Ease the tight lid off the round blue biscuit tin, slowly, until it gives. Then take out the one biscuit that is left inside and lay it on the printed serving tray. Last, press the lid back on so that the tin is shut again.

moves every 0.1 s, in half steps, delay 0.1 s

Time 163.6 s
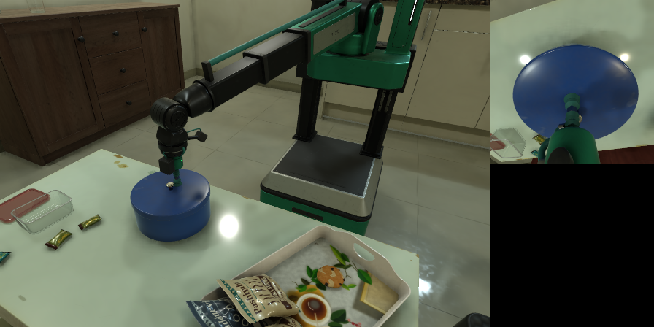C531 R457614411500600500589500454000e475560428

R500508500
hold
R500508500
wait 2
R500512500502500498530
hold
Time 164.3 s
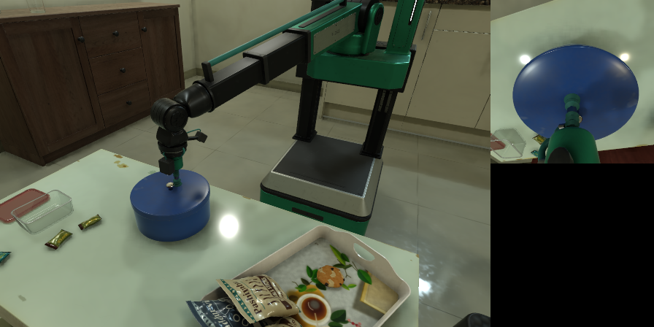C531 R457614411499600500589500454000e475560428

R500510500500500500500
hold
hold
hold
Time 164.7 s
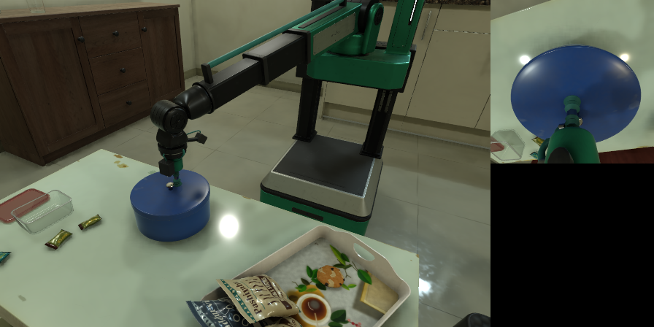C531 R457615411500600500589500454040e475561428

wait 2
R500498502
R500492502
R500482502
R502472500
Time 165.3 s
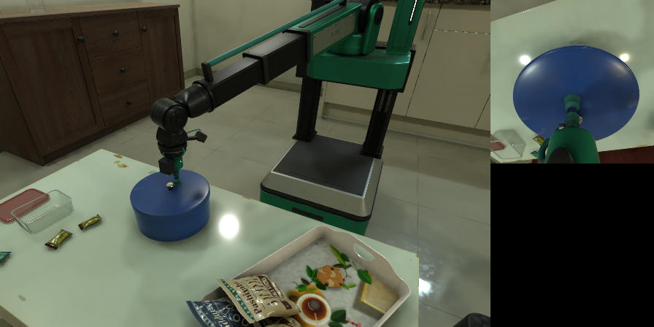C531 R457613411500600500589500454040e475560428

R502460502
R502452504
R505446505
R509444507
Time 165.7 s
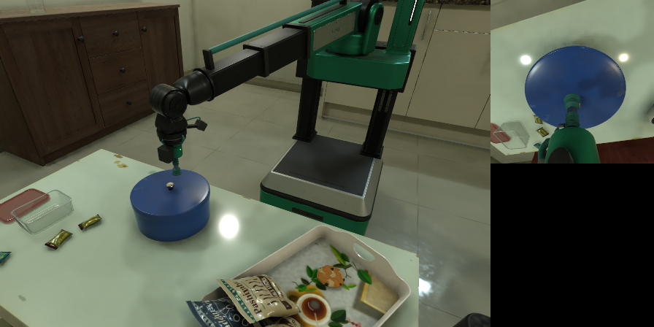C531 R457604412500600500589500454040e475553429

R511440511
R514438512
R514440514
R516444516
